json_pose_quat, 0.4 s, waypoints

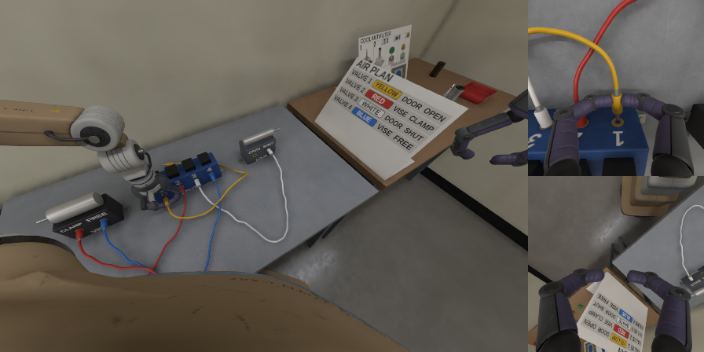R 380 -297 330, 1 0 -100, 0 100 0, 30, tips 0 -24 130, 0 23 130. L 266 394 34, -1 -1 -100, -70 71 0, 7, tips 0 13 129, 0 -11 129. Base. Head 14 54. Camera 88 19 567, 57 14 -81, 25 -97 0
{"right": {"position": [0.380, -0.297, 0.330], "rotation": [0.005, 0.001, 1.000, 0.000], "gripper": 0.030, "thumb": [0.000, -0.024, 0.130], "index": [0.000, 0.023, 0.130]}, "left": {"position": [0.266, 0.394, 0.034], "rotation": [0.009, 0.381, -0.925, 0.002], "gripper": 0.007, "thumb": [0.000, 0.013, 0.129], "index": [0.000, -0.011, 0.129]}, "base": [0.000, 0.000, 0.000], "head": [0.251, 0.944]}

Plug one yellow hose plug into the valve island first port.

{"left": {"position": [0.273, 0.401, 0.034], "gripper": 0.000, "thumb": [0.000, -0.002, 0.119], "index": [0.000, 0.015, 0.109]}}
